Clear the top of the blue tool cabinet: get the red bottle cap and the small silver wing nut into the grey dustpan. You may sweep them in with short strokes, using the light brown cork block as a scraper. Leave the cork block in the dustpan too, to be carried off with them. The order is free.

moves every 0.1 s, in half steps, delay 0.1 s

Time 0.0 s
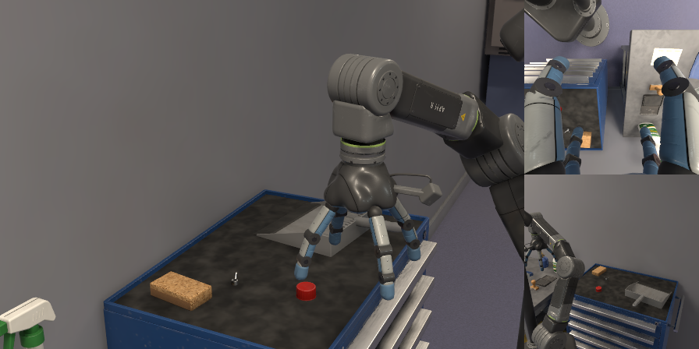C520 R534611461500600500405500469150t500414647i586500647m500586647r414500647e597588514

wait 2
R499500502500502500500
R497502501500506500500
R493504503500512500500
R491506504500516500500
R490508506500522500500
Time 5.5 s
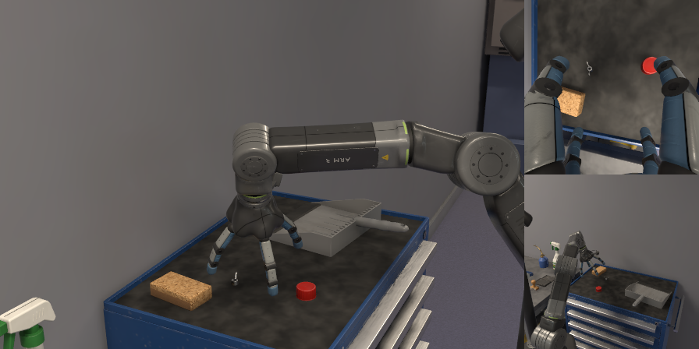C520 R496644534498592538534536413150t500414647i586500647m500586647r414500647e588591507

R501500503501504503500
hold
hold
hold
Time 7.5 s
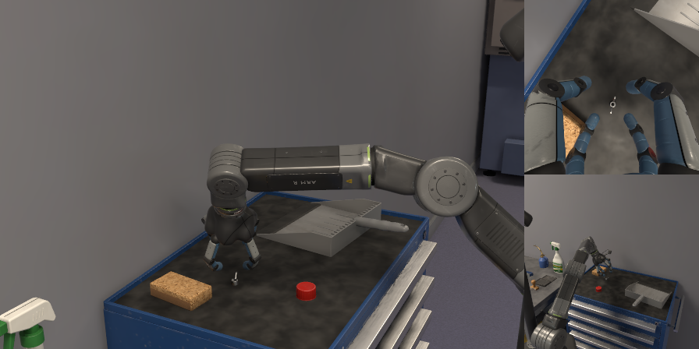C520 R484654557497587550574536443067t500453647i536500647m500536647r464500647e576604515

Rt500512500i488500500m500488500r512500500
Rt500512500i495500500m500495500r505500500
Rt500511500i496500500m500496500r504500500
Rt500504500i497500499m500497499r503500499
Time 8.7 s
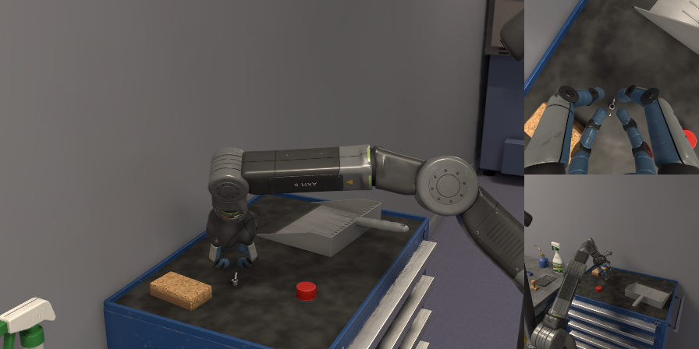C520 R484656558497587550574536442033t500475647i524500646m500524646r476500646e577603516

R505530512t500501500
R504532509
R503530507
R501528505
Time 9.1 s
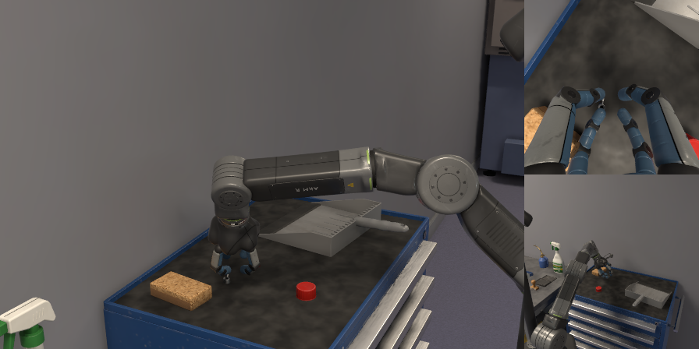C520 R485661560497587550574536442033t500475647i524500646m500524646r476500646e577603517

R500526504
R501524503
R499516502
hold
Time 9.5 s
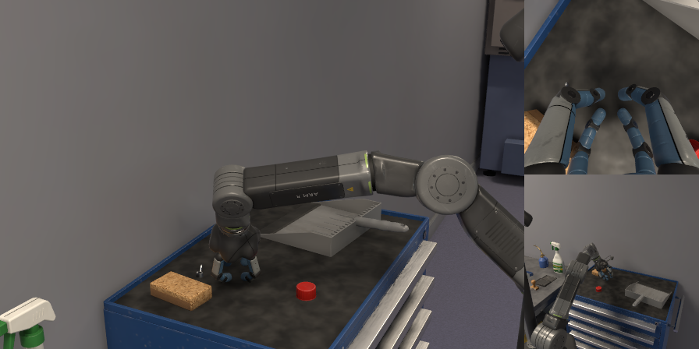C520 R485665561497587550574536442033t500475647i524500646m500524646r476500646e577604518

hold
hold
R493476503500498500500
R484456507500494500500
R469446509500480500500
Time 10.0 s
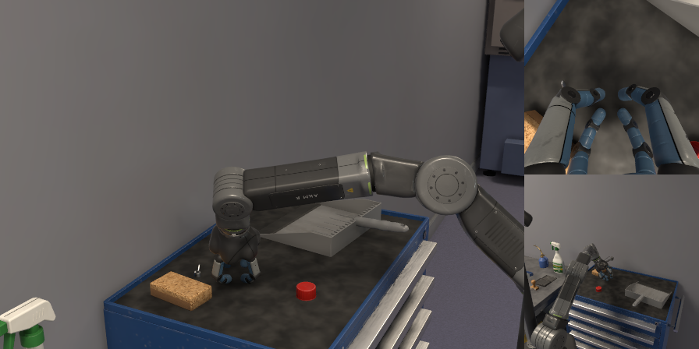C520 R485664561497587550574536443033t500475647i524500646m500524646r476500646e577604518

R456458511500468500500
R448470513500458500500
R442480515500454500500
R441484516500454500500
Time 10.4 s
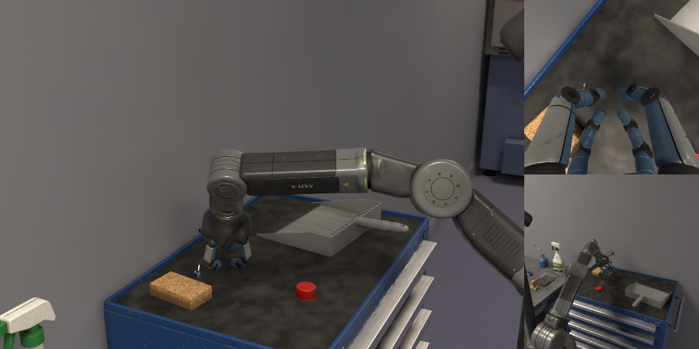C520 R477657563488587548583535457033t500475647i524500646m500524646r476500646e574608519

R439488520500454500500
R441488521500454500500
R444490520502456501500
R461494514502470501500
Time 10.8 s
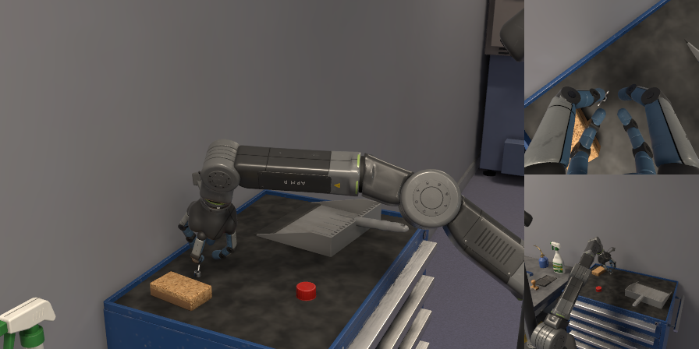C520 R467654566476587543592535481033t500475647i524500646m500524646r476500646e570615520

hold
R493498503
hold
hold
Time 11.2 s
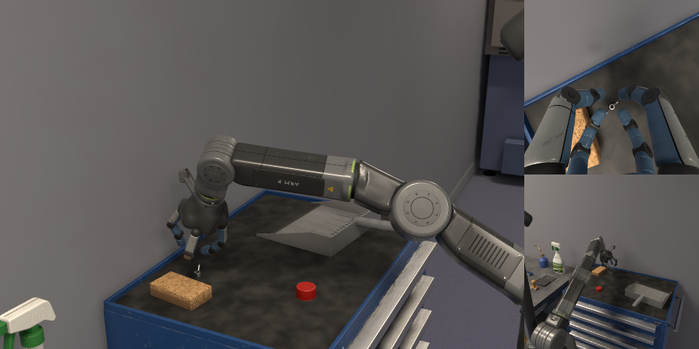C520 R463654567472587541593535490033t500475647i524500646m500524646r476500646e568618520

hold
R505516508t500494500i506500500m500506500r494500500
R508530514t500492500i508500500m500508500r492500500
R509546517
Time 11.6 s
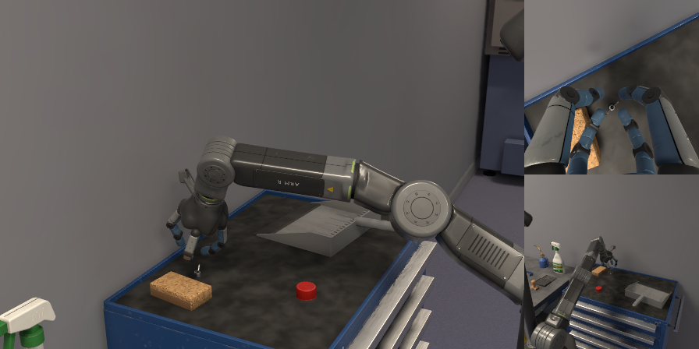C520 R463656568472586542593535490042t500471647i528500646m500528646r472500646e569617522

R507550511
R505546508
R502538504e509492505
hold
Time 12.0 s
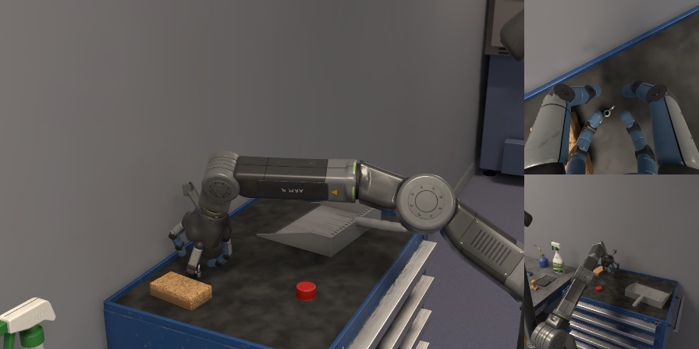C520 R464664570472586542593535490049t500468647i532500646m500532646r468500646e571615524

R498512499
hold
hold
R500502500
hold
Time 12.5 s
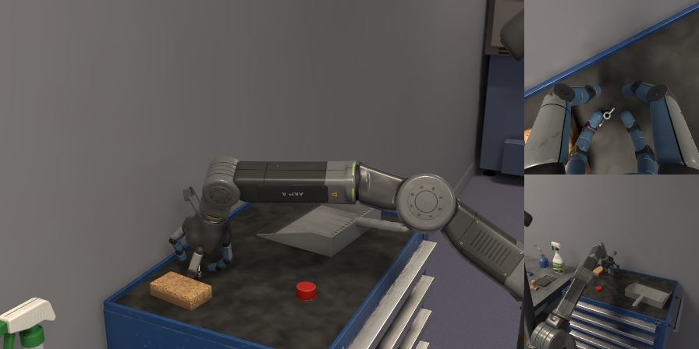C520 R464665570472586542593535490049t500468647i532500646m500532646r468500646e571615524

Rt500505500i495500500m499496500r504500500
hold
Rt500505500m500496500
Rt500505500i495500500m500496500r504500500
Rt500505500i495500500m500496500r504500500
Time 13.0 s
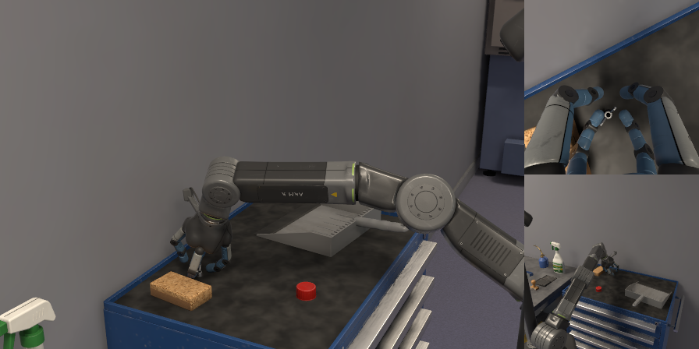C520 R464665570472587541593535490038t500474647i527500646m500528646r472500646e571615524

Rt500505500i495500500m500496500r504500500
Rt500505500i495500500m500496500r504500500
Rt500505500i495500500m500496500r504500500
Rt500505500i495500500m500496500r504500500
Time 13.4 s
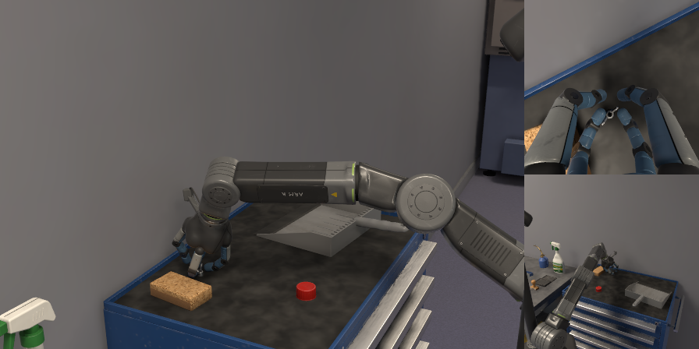C520 R464665570472587542593535490027t500480647i521500647m500523646r477500646e571615524

Rt500505500i495500500m500496500r504500500
Rt500505500i495500500m500496500r504500500
Rt500505500i495500500m500496500r504500500
Rt500505500i495500500m500495500r504500500
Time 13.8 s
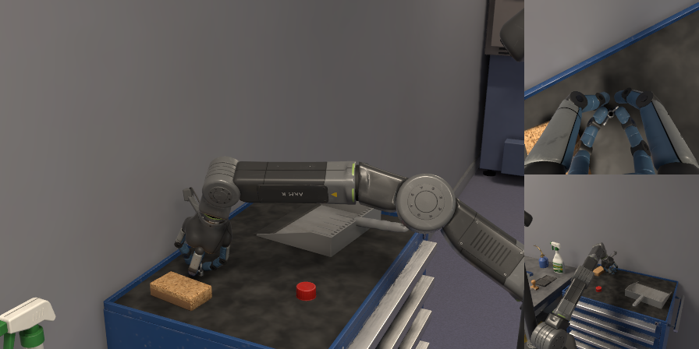C520 R464665570472587542593535490016t500486647i516500647m500519646r481500646e571615524

Rt500505500i495500500m500495500r504500500
Rt500505500i494500500m500495500r505500500
Rt500506500i494500500m500495500r505500500
Ri494500500m500495500r505500500
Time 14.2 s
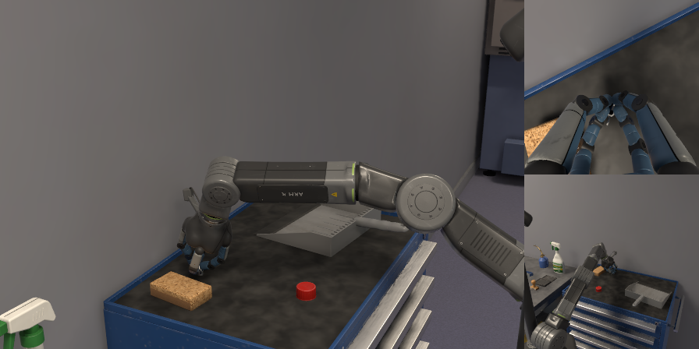C520 R464665570472586542593535490006t500492647i511500648m500514647r486499647e571615524

Rt500504499i499500499m500500499r505501500
Rm500501499r506501500
Rr506501499
R501492498r507500499
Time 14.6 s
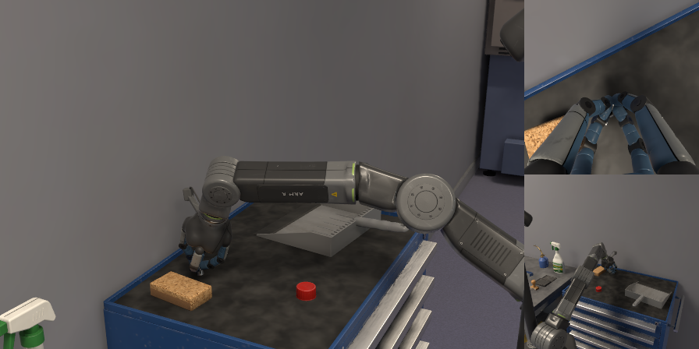C520 R464665570472586542593535490005t500494648i511500647m500514647r489500648e571615524

R503474499t500504498i494500498m500496499r506500497
R504454498t500508496i489500495m500491496r510500494
R506440494t500510494i487499493m500488494r513499491
R505446491t500509495i488499493m500490495r513499492
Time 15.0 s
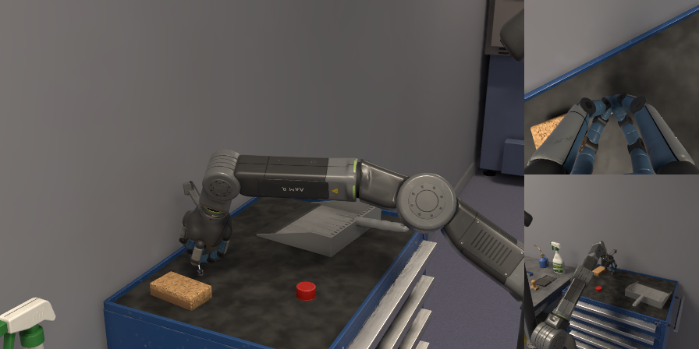C520 R465659569472587541593535490000t500496647i508501646m500511645r491502647e571615523

hold
Ri489499494
R500496500
hold
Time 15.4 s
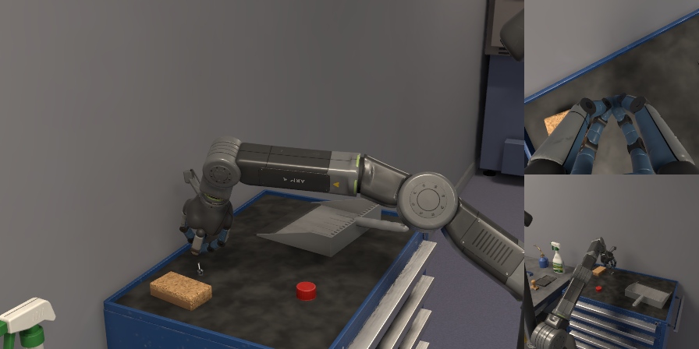C520 R465655569472587541593535490000t500496646i508501646m500510645r491502647e571614522

hold
Rm500492496r512498494
Rt500501498i496499497m500497498r506498496
Rt500489499i508499499m500507500r494498498
Rt500482500i515499500m500513501r486499499
Rt500486501i515500501m500513502r486500501
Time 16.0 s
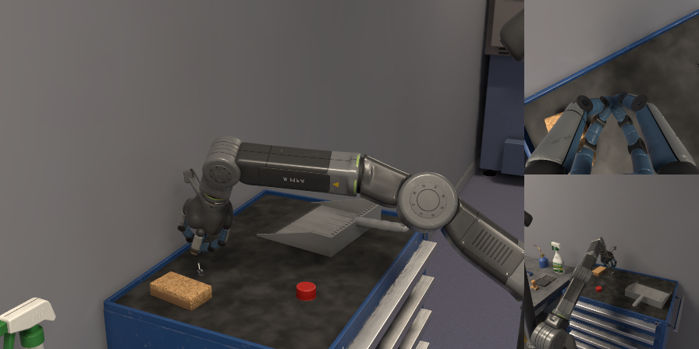C520 R465655569472587542593535490013t500486646i514500645m500515645r486500645e571614522

Rt500489501
Rr495500501
hold
hold
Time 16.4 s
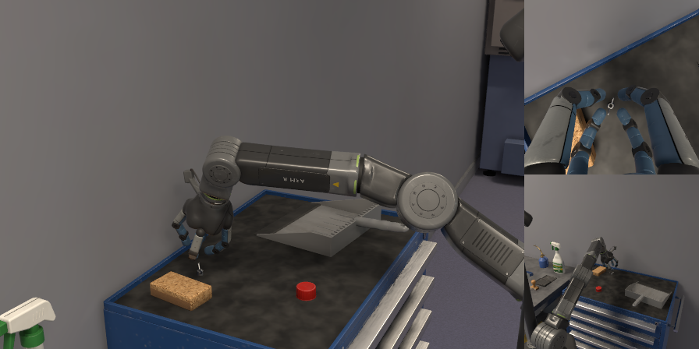C520 R465655569472587542593535490033t500476647i524500647m500524647r476500647e571614522

hold
R497516505502506501500
R494530510502514504500
R493546512
R496548511
R498544508500502500500
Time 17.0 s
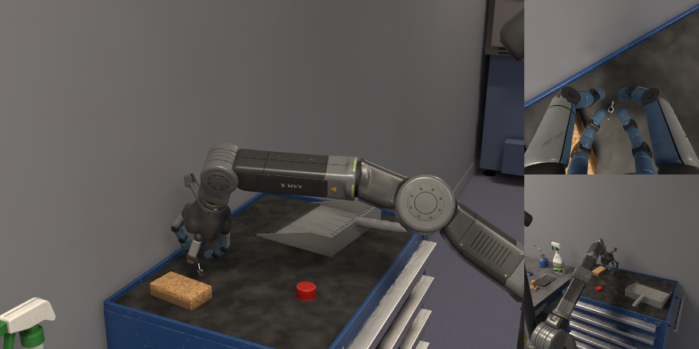C520 R464660570473586544592537485033t500476647i524500647m500524647r475500647e570616522

R499534506
R501522503
hold
hold
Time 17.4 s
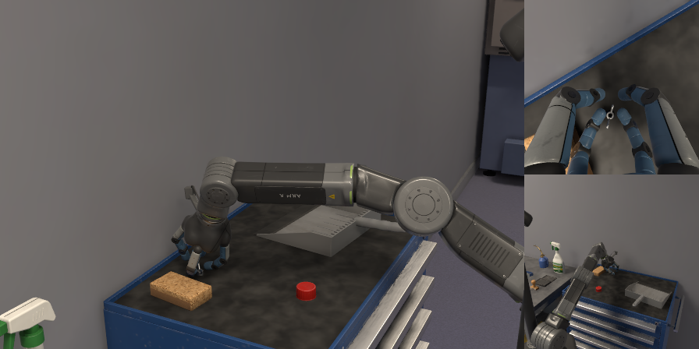C520 R464665571473586544592537484033t500476647i524500647m500524647r475500647e570616523

hold
Rt500503500i497500500m500497500r503500500
Rt500505500i495500500m500495500r505500500
Rt500505500i495500500m500495500r505500500
Rt500505500i494500500m500495500r506500500
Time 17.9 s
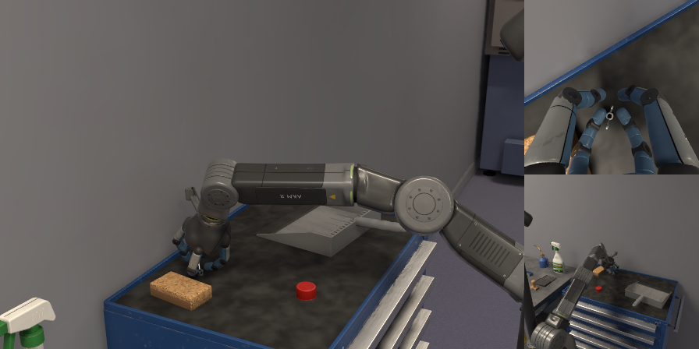C520 R464665571473586544592537484026t500479647i521500647m500521647r478500647e570616523

Rt500505500i494500500m500495500r506500500
Rt500505500i494500500m500495500r506500500
Rt500505500i494500500m500494500r506500500
Rt500505500i494500500m500494500r506500500
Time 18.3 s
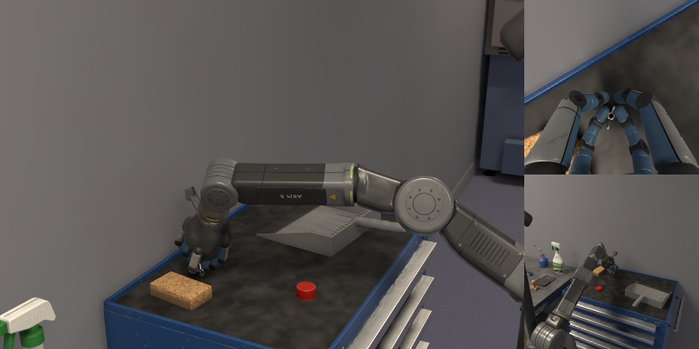C520 R464665571473586544592537484015t500485647i515500647m500516647r485500647e570616523

Rt500505500i494500500m500494500r506500500
Rt500506499i494500499m500494499r506500499
Rt500506500i493500499m500499499r501500499
Rt500506500
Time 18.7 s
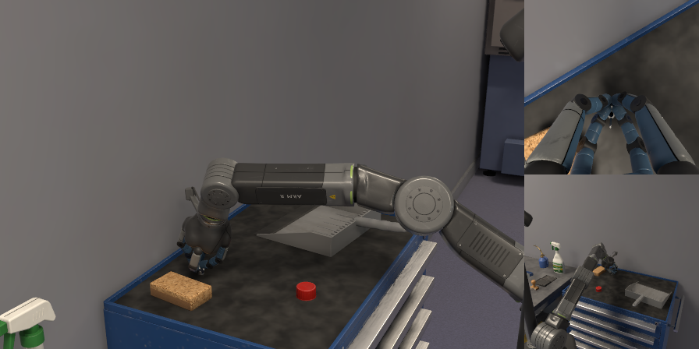C520 R464665571473586544592537484005t500491647i510500648m500511648r489500648e570616523

Rt500502498i495500497m500493497r507500497
Rt500504496i492500495m500487494r513499494
R500498500m500488495r512499495
R498484499i492501495m500490495r511500495
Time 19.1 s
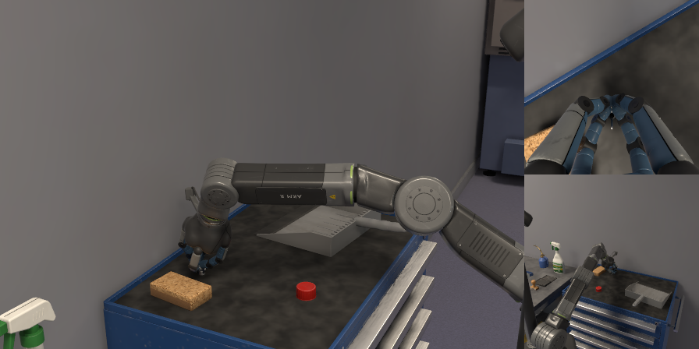C520 R464665571473586544592537484002t500492646i507499647m500510647r490499647e570616523

R498466499m499491496
R503446495
R508436495
R508450495
